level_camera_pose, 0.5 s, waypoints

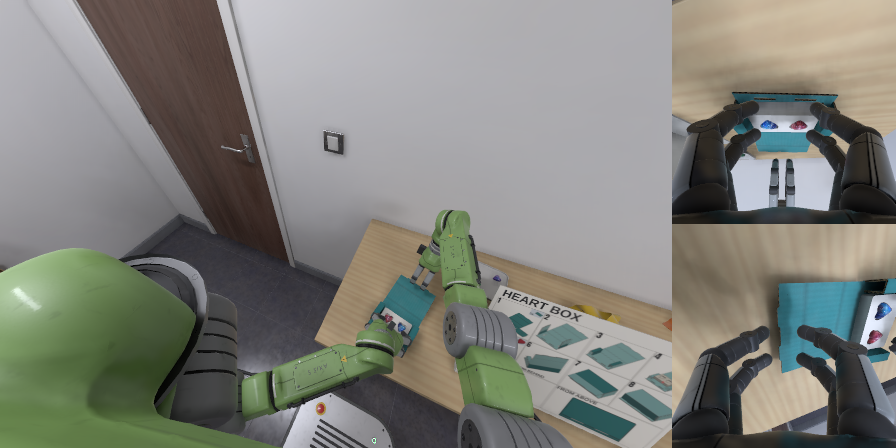R 298 713 390, -13 98 -16, -62 -21 -76, 30, tips 18 -23 147, 18 23 147, -18 22 146, -18 -23 146. L 164 730 225, 34 84 42, -77 0 63, 56, tips 19 36 146, 18 -36 147, -18 -36 146, -18 36 146. Base. Head 24 47. Camera 774, 0 74 68, 100 0 0
R575678348487598484438479424030t500500500i500500500m500500500r500500500 L541683306534584542423500563056t500500500i500500500m500500500r500500500 B500500500 E500500

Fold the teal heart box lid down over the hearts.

R574688346485597481439476425030i500501499 L542687307535584542423500563056r500501500
